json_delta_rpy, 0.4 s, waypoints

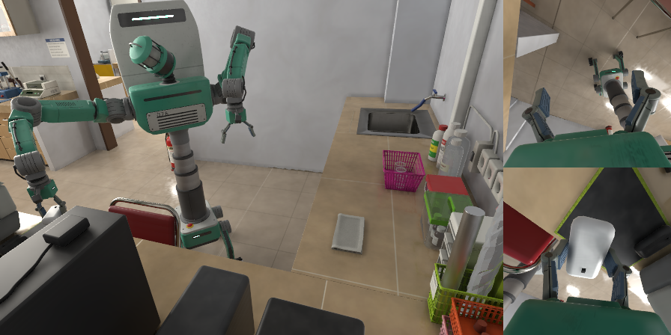R 495 -568 128, 0 0 -100, -22 -98 0, 57. L 521 180 274, 0 0 -100, 0 -100 0, 116. Base. Camera 1655 -181 766, -83 30 -47, 37 92 -7

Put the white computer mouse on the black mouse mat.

{"right": {"position": {"x": -9.1, "y": -60.5, "z": -64.8}, "rotation": {"roll": 0.1, "pitch": -0.3, "yaw": -8.0}, "grip": 0.44}, "left": {"position": {"x": 0.1, "y": 0.1, "z": 0.0}, "rotation": {"roll": -0.1, "pitch": -0.1, "yaw": 0.0}}, "base": {"forward": -0.1, "left": -0.1, "turn_left": 0.0}}
